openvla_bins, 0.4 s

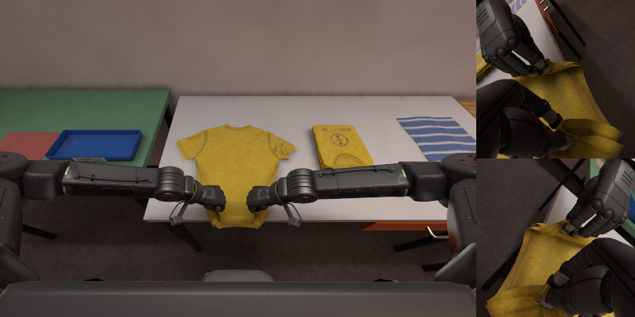R 58 165 597, 0 58 81, -98 -15 10, 0, tips 14 38 105, 18 48 107, 3 42 106, -11 38 102, -24 40 92. L -70 163 600, 0 58 81, -99 13 -10, 0, tips 15 -37 105, 18 -49 106, 2 -43 106, -11 -38 102, -23 -39 91. Base. Head 0 54. Camera 1454, 0 -58 -81

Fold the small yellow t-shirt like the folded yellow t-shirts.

125 132 135 128 128 128 0 128 128 128 128 128 128 128 128 128 128 128 128 128 128 128 131 133 135 128 128 128 0 128 128 128 128 128 128 128 128 128 128 128 128 128 128 128 128 128 128 128 128
